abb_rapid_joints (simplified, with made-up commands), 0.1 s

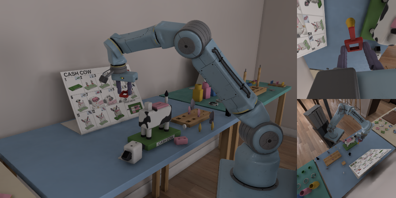R joints -22 35 -42 76 -13 88 51, 615 -57 206, -1 -18 -98, -100 7 -1, 37. Torso joints 404. Base. Camera 191 893 461, 29 -92 -27, -95 -31 2
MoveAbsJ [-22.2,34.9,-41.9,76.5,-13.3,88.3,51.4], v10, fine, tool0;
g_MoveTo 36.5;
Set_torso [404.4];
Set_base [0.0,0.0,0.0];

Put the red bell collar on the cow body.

MoveAbsJ [-25.0,32.0,-46.0,77.1,-13.3,91.3,61.1], v300, fine, tool0;
g_MoveTo 27.0;
Set_base [0.0,-0.1,0.0];
